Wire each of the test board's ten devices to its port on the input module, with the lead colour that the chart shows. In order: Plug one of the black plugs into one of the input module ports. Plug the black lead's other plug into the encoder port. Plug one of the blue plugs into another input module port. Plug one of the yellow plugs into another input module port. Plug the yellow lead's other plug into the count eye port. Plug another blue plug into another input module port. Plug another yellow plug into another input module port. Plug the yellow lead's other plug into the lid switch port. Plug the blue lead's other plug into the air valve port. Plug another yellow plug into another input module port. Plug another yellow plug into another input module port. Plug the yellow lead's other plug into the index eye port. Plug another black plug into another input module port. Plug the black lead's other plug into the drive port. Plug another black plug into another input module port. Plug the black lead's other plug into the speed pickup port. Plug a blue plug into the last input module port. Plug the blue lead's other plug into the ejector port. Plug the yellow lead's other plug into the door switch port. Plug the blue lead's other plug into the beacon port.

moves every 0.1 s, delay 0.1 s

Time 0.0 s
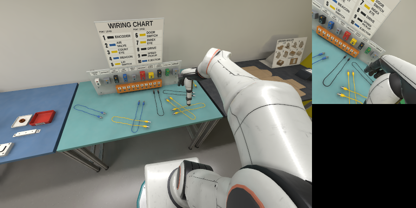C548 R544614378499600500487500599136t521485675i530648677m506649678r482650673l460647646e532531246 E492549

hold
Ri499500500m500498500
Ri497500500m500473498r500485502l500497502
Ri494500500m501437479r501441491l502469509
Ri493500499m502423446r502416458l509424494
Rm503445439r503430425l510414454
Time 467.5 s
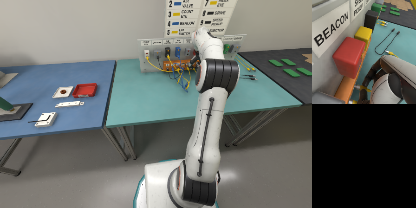C549 R576625453468589531595531507000t524551654i526580656m510564589r485561580l469560572e547551324 E492549

hold
R500499499
hold
hold
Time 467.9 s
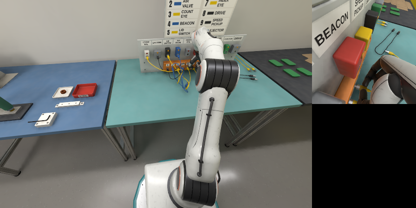C549 R576625453468589531595531507000t525551654i526580656m510564589r485561580l469560572e547551324 E492549

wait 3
Rt503513494
R499499500t503516492i503484491
R499499501t503517492i503483491
R499498502
R499498502t504517492
R499498503
R498498504
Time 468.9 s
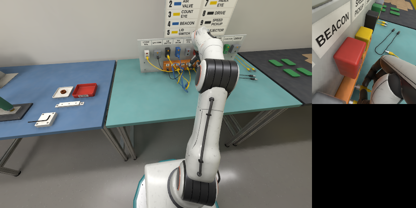C549 R576625453468589531595531507000t524551654i526579656m510564589r485561580l469560572e547551324 E492549

R498498505
R498498506
R498498506
R498499506
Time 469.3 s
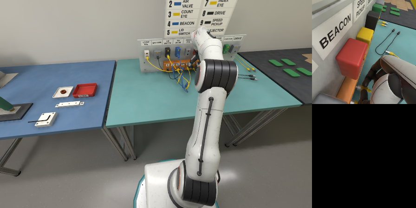C549 R576624454468589531595531507000t523552654i526580657m510564589r485561580l469560572e547552325 E492549

R498499506
R498499505
R499499505
R498499505
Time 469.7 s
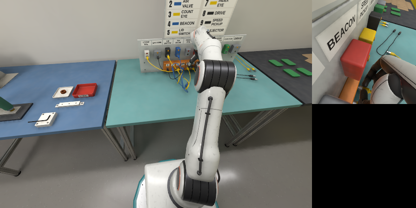C549 R576625455468589531595531507000t523551654i526580657m510564589r485561580l469560572e547553326 E492549

hold
R499498503
hold
hold
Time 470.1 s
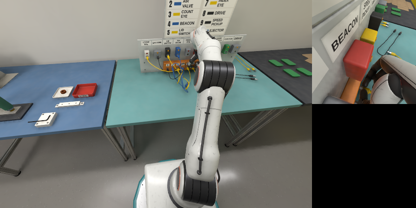C549 R575625456468589531595531507000t523551655i526580657m510564589r485561580l469560572e547553327 E492549

R499498502
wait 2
R499498501t504512495i502488494
R499498500t501503499i501497499
Rt500499500i500501500
R499499499t500498500i500502500
R499500497501500500500t500497500i500502500
R499501494t500497500i500503500
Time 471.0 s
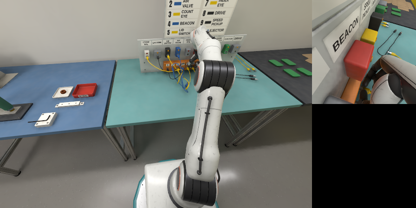C549 R575625456468589532595531507002t523550655i526582657m510564589r485561580l469560572e547553326 E492549

R499501494502500500500t500496500i499506500m500499504r500499502l500499502
R500502494502500500500t501498500i499506499m500499508r500500505l500500505
R501500494502501500500i499504499m499499508r500498505l501498505
R501500494502501500500i500500499m499500509r500497509l501497508
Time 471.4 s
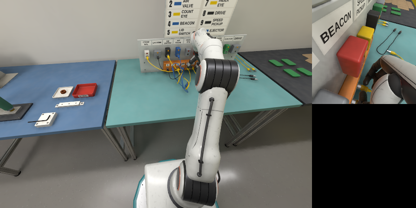C549 R575625454468588534595531508008t524546655i525588656m509562597r485560584l469559577e547550323 E492549

Ri500499500m499500508
Rm500500503r500501505l500500504
Rm500500503r500500503l501500502
Rm500500502r500500503l501500502
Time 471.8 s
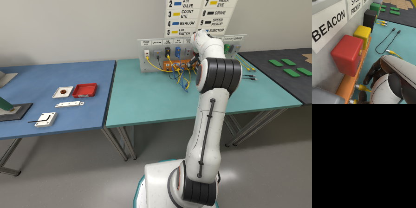C549 R575626453468588535595531508007t524546655i525588657m509562603r486558591l469557583e547549321 E492549

Rt500502500i500497500m500500503r500499502l501499502
Rt500505500i500495500
Ri501495500
Ri501495500
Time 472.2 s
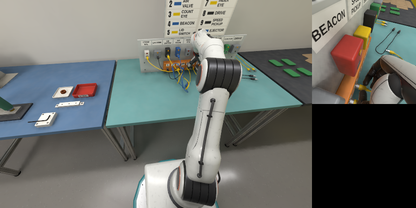C549 R575626453468588535595531508002t524550655i525584657m509561605r486558593l470556585e547549322 E492549

Rt500498500i501495500
Rt500501498i500497498
Rt501508496i501492495m500500496r500500497l500500497
Rt502516493i502487492r500500496l501500496
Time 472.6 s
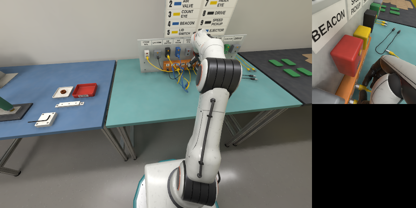C549 R575626453468588535595531508000t524550654i526581656m509562604r486557593l470556584e547549322 E492549

Rt502516492i503485491m500500495r500500496
Rt502516493i503484492m500500495r500500496l501501496
Rr500501496
Rm500500496r500501496l501501497
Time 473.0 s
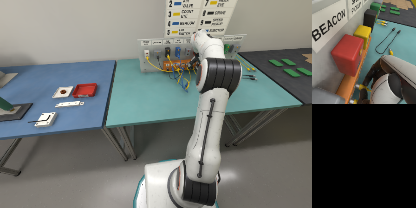C549 R575626453468588535595531508000t524552654i526581656m509562598r486558587l470556579e547549322 E492549

Rm500500496r500501496l500501497
hold
Rm500500496r500501496l500501497
Rm500500496r500501496l500501497
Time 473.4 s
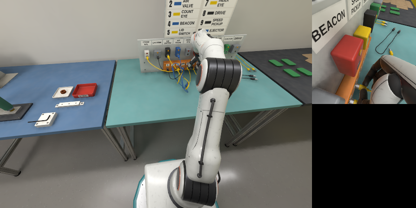C549 R575626453468588535595531507000t524552654i526581656m509562593r486559583l470558575e547549322 E492549

hold
Rm500502498r499502498l500501498
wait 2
R500499500
R500499501
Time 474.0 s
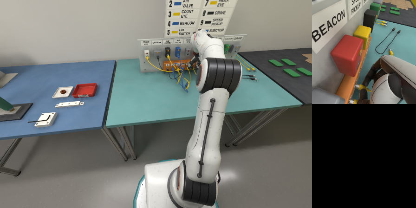C549 R575626453468588535595531507000t524552654i526581656m509564590r485560580l469559572e547549322 E492549

R500499502
R500499502
R499499503
hold
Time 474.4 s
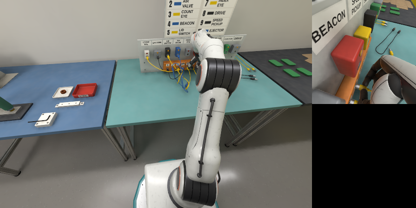C549 R576626454468588535595531507000t523552654i526581656m509564590r485560580l469559572e547550322 E492549

R499498503
R499498504
R498498505
R498498505
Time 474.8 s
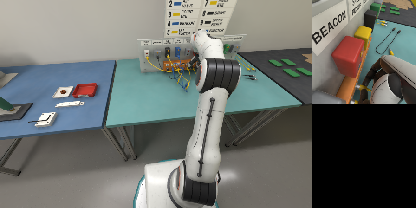C549 R576625454468588536595531507000t522552654i526581656m509564590r485560580l469559572e547550323 E492549

R498499505
R498499506
R498499506t506516493m500500499r500501499
R499499506
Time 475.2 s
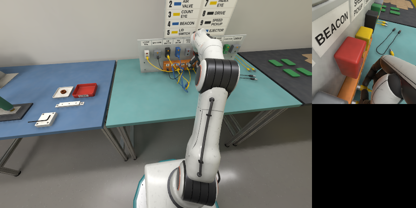C549 R575625455468588536595531507000t521553653i526580656m509564590r485561580l469559572e547551324 E492549

R499499506
hold
hold
hold
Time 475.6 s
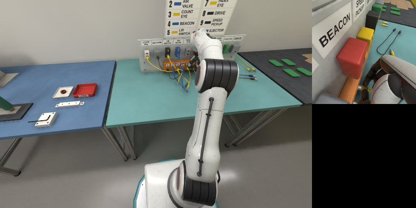C549 R575625456468588536595531507000t520553654i526580656m509564589r486561579l469559572e547551324 E492549

hold
R499500501
R499500499
R500500497
R500500496
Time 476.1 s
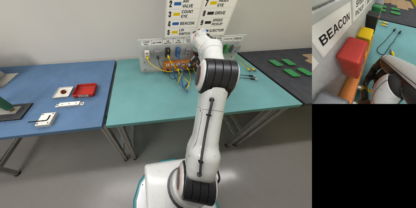C549 R575625455468588536595531508000t522552654i526580656m509564589r486561579l469559572e547550323 E492549

R500500496t504516492
R500499496
hold
R501500496
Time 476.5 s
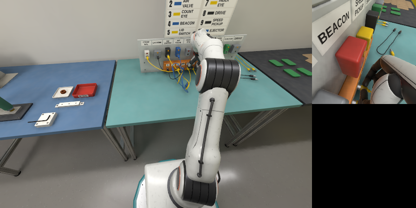C549 R575625454468588536595531508000t523552654i526580656m509564589r486561579l469559572e547550322 E492549

hold
hold
hold
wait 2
R500499499500500500500
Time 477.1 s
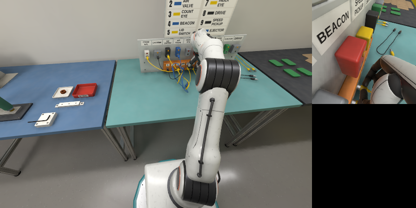C549 R575625454468588535595531508000t523552654i526580656m509564589r486561579l469559572e547550322 E492549

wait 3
R500499499
Rt501516492i503485491
hold
hold
Rt501511494i502489494
Rt501503499i501497499
Rt500499500i500501500
Rt500499500
Rt500498500i499502500
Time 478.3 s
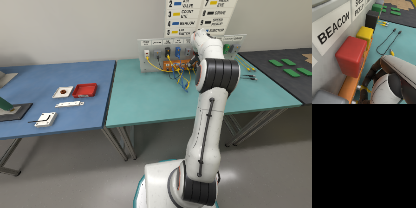C549 R575625454468588535595531508001t523550654i526582656m509564589r486561579l469559572e547550323 E492549

Rt500498500i499502500
Rt500493501i499507500m500499503r500499502l500499502
Rt501491500i499509499m500499508r500498506l500498505
Rt501495500i499506500m500499508r500498505l501497508
Rm500500509r500498508l500499506
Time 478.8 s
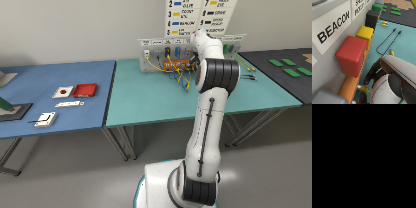C549 R575626454468588535595531508013t523542654i525590656m509563596r486559584l469557577e547550323 E492549

Rm500500508r500500505l501499503
Rt501500500m500499507r500501505l501500502
Rm499500503r500500503l501500502
Rm499500502r500500503l500500502
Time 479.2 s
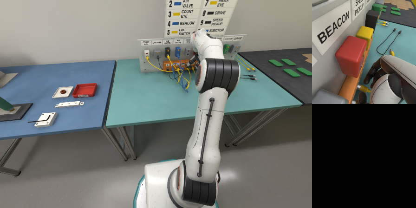C549 R575625454468588535595531508013t524543654i524591657m509562604r486559591l470556581e547550323 E492549

Rm500500501r500499502l500500503
Rr500499502
Rm500500501
Rl501499501
hold
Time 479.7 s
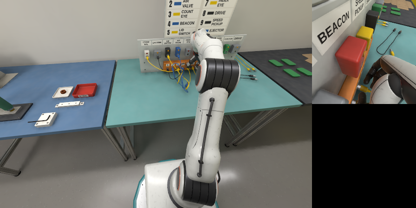C549 R575625454468588535595531508013t524542654i524591657m509561605r486557594l470556585e547550323 E492549

R500497498
R501488494
R502479486
R505477473500497499500
R507480463501493497500
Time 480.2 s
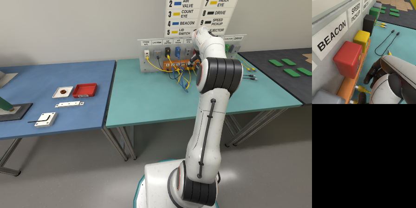C549 R576620450468588535595531509012t524542654i524591657m509561605r486557594l470555585e546545316 E492549

R509484458501490496500
R510489456500489496500
R510491456500489496500
R509490456501489496500
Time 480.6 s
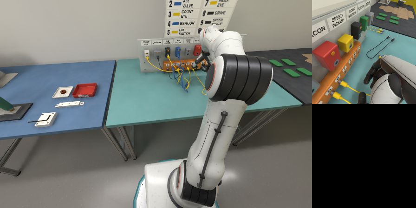C549 R580614434468589533594526521012t524542654i524591657m509561605r486557594l470555585e545537302 E492549

R508489455501488496500
R506488457501487496500
R501491468501486496500
R495496479501485497500
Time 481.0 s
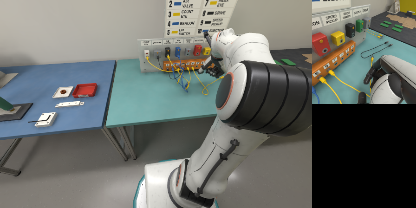C549 R583609413468590529589518542012t524542654i524591657m509561605r486557594l470555585e541531279 E492549

R491499485501485498500
R490499487501484499500
R490499488502484499500
R491499488502484499500
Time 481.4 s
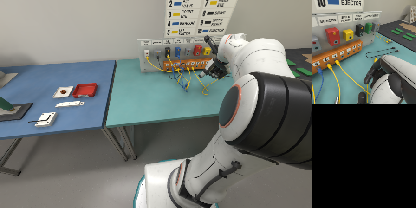C549 R580609407466591523579514560012t524542654i524591657m509561605r486557594l470555585e540530274 E492549

R490498488502484499500
R489498488502484500500
R489499487502485500500
R489500487502485499500
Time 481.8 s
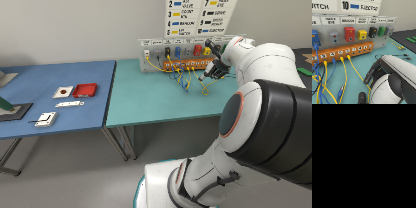C549 R574609401462591517560510580012t524543654i524591657m509561605r486557594l470555585e538530269 E492549

R490499488502484499500
R489499488502484499500
R489499488502484500500
R488499488502484500500
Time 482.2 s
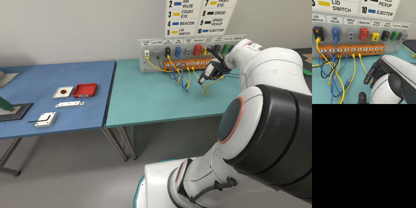C549 R569608396461592511539506592012t524542654i524591657m509561605r486557594l470555585e537530267 E492549

R488500488502484499500
R488501488501484499500
R489501488501484500500
R490500489501485500500
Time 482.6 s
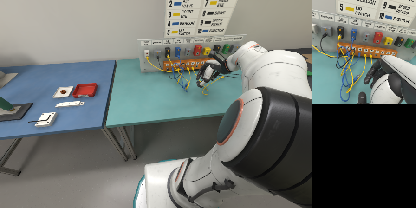C549 R564609390462592504515502599012t524542654i524591657m509561605r486557594l470555585e537530266 E492549

R492499491501489500500
R494499494501492500500
R497499497
hold
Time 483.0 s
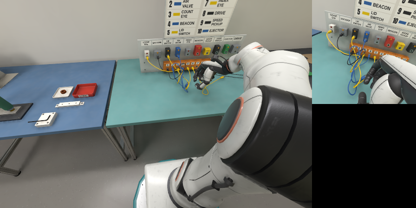C549 R561608387462593501500499600012t524542654i524591657m509561605r486557594l470555585e537530267 E492549

hold
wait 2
R500500499
R500501499
hold
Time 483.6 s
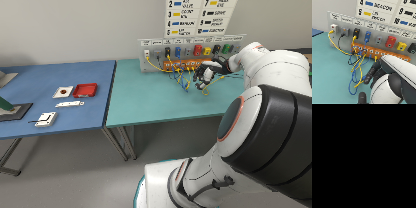C549 R561608387462592500500500600012t524542654i524591657m509561605r486557594l470555585e537530267 E492549

hold
hold
R500497500
R500492500e501492501
R500484500e501483501
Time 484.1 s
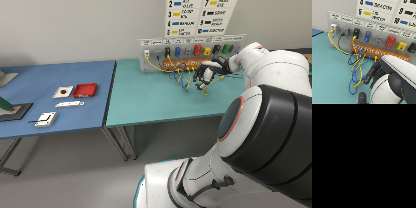C549 R561608387462592500500500600012t524542654i524591657m509561605r486557594l470555585e537529267 E492549

R500478500e501478501
R500474499e500479500
R500474499e500480500
R500477499e500480500
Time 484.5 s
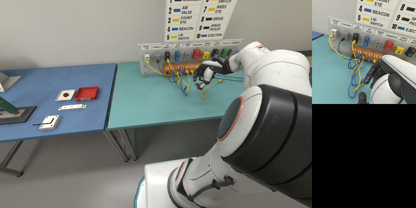C550 R558608383462592499498500600012t524542654i524591657m509561605r486557594l470555585e536531263 E492549

R500479500e501479501
R500480500e501479501
R500479500e501479501
R500479499e501479501
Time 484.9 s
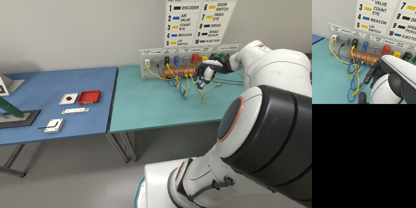C549 R557604388462592500500500600012t524542654i524591657m509561605r486557594l470555585e532526268 E492549

R500481499e501479501
R500486500e501480502
R500493500
hold
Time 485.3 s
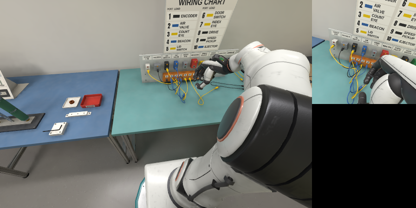C548 R558606387462592500499500600012t524542654i524591657m509561605r486557594l470555585e535528267 E492549

hold
hold
hold
hold
B501497500
